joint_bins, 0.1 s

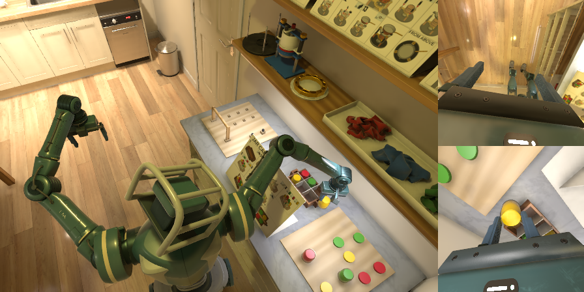R joints 113 47 100 83 70 66 80, 89 -707 137, -1 0 -100, 42 91 0, 42. L joints 114 35 -85 65 100 -115 33, 530 262 418, 0 0 -100, 0 -100 0, 110. Torso joints 473. Base. Camera -290 -24 1274, 58 -20 -79, -31 -95 1

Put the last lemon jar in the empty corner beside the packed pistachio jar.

123 126 130 116 126 134 151 69 128 128 128 128 128 128 128 255 128 128 128 128
